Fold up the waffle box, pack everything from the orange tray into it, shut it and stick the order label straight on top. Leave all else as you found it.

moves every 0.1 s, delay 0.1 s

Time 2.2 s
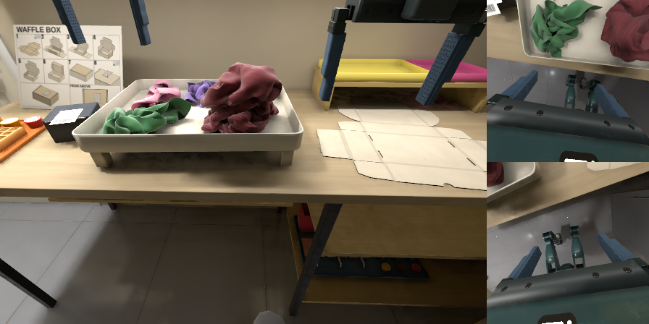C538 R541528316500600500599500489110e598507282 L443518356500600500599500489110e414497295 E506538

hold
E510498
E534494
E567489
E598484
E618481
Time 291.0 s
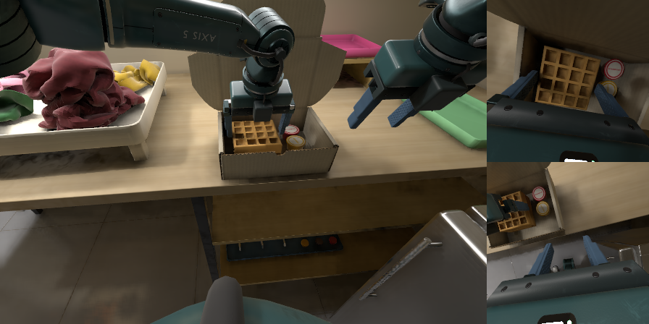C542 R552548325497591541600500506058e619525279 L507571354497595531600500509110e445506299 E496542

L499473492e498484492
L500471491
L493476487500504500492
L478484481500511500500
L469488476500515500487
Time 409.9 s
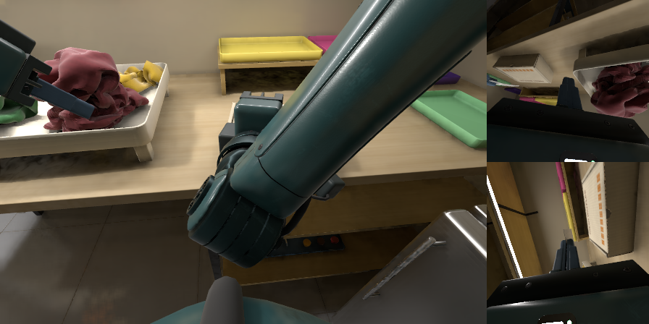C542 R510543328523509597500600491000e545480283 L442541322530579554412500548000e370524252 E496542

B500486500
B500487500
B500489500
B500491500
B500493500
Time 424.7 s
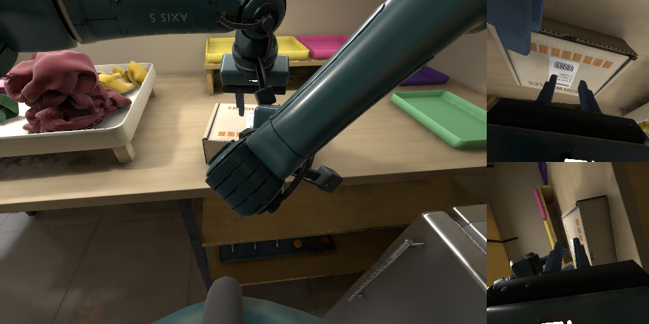C542 R521556335532536587491593465030e558485291 L505558355504591540400501509050e435509301 E496542

R519487498493495506500e549491483 L491484503
R511492499496497504500 L494490502
hold
hold
R500500500500500500500
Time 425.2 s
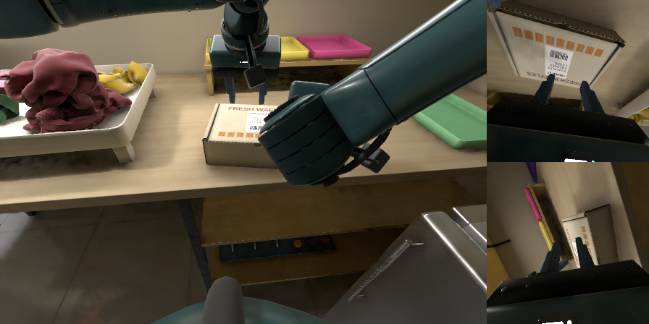C542 R526553334526544586488590458030e571483286 L502554356504591540400501509050e433507300 E496542

hold
R502499500499499500516 L499500498500500500509
R509494502497498500500 L489496492501501500500
R518489503495496501531 L477491486502501500516
R521486504494495502500e553513486 L472489482502502500500
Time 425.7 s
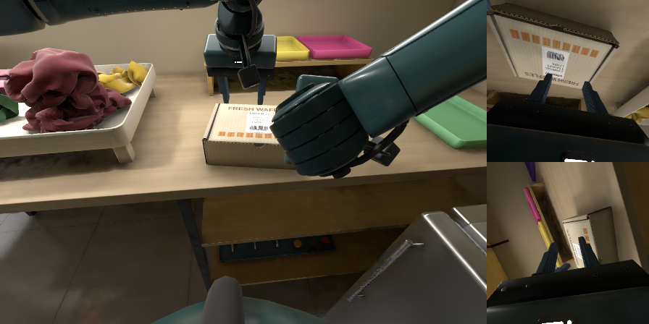C542 R530550335523547585489588454049e581483282 L497552353505591542400501510067e427506298 E496542

R522486505494494501529 L472490482502502500509
R523487506494494501500e549521484 L472490483501502500500
R523486505494495501527e547527486 L471490483501502500509
R523486504494495501500 L472490483501502500500
R522486505494495501525e534526483 L472490483502502500509
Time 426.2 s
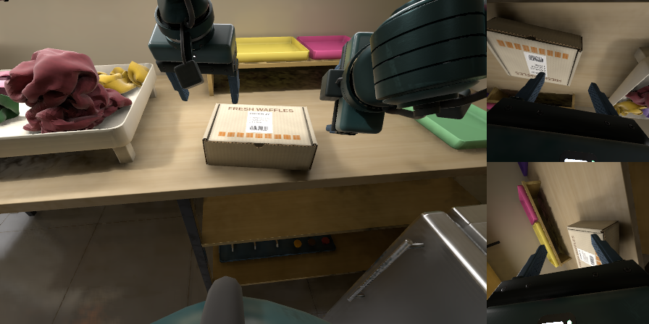C542 R542544337513557581491582444090e603493276 L483547345507589545401501513084e412504292 E496542

R522486505494495501500 L471489483502502500500
R521488504494495501500 L471490483501502500508
R513492502496497500500 L472490483501502500500
L472490483502502500509
L472491483502502500500e474503476
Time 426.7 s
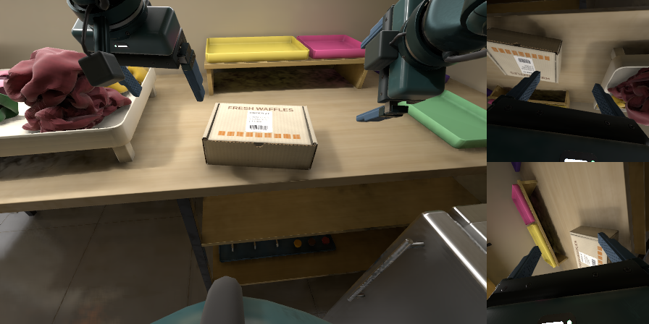C542 R551537339506565576495576436110e617503267 L466540334509587548402501518109e393505279 E496542

L475491484501502500500
L485494490
hold
hold
hold
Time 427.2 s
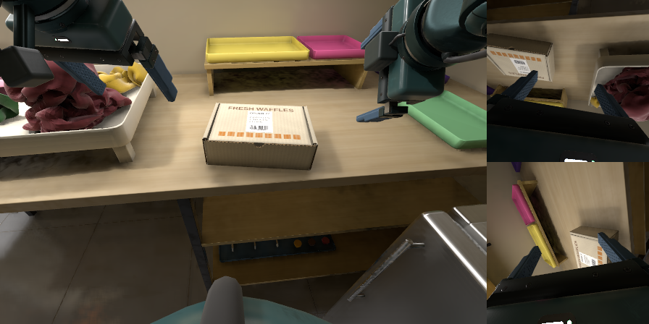C542 R551537339506564576495576436110e616503268 L459537330510587549402500520110e387506272 E496542

hold
hold
hold
hold
hold
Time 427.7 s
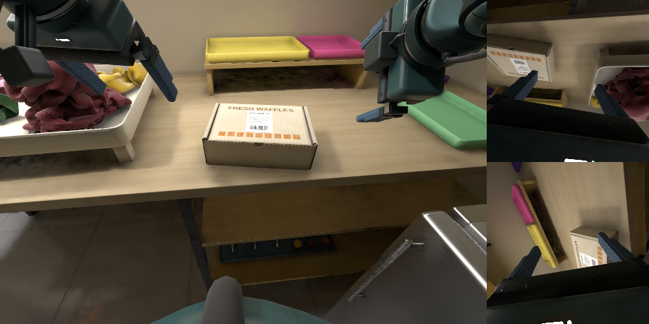C542 R551537339507564576495577436110e616503268 L459538330510587549402500520110e387506273 E496542

hold
hold
hold
hold
hold
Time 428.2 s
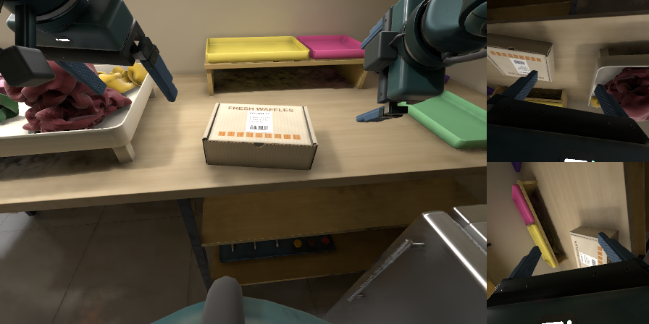C542 R551537339507564576495577436110e616503268 L459538330510587549402500519110e387506273 E496542

done
